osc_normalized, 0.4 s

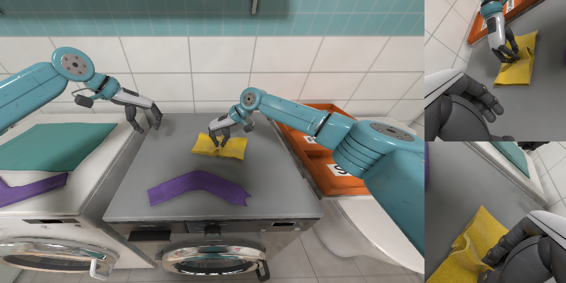R 639 -24 21, 1 0 -100, 29 96 0, 5, tips 15 30 124, 22 49 125, 4 51 125. L 600 214 126, 0 0 -100, -53 85 0, 31, tips 15 -23 124, 21 -70 125, 4 -70 126. Base. Head 0 40. Camera 207 0 396, 76 0 -64, 0 -100 0

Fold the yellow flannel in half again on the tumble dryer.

[0.003, 0.002, 0.064, 0.000, 0.000, 0.000, 1.00, -0.002, 0.006, -0.006, 0.000, 0.000, 0.000, 0.000, 0.000, 0.000, 0.000, 0.000, 0.000, 0.000, 0.000, 0.000, 0.34, 0.000, 0.000, 0.000, 0.000, 0.000, 0.000, 0.000, 0.000, 0.000, 0.000, 0.000, 0.000, 0.000, 0.000]
